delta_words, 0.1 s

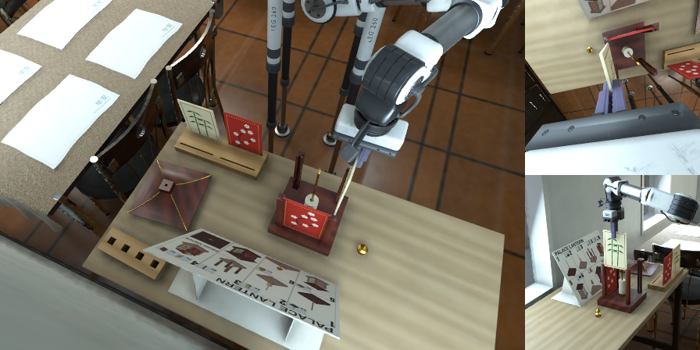R 172 560 341, 0 100 0, -92 0 40, 3. Base. Camera 929, -2 88 48, 100 3 0

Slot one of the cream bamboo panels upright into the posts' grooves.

R down 2 close 3 B500500500
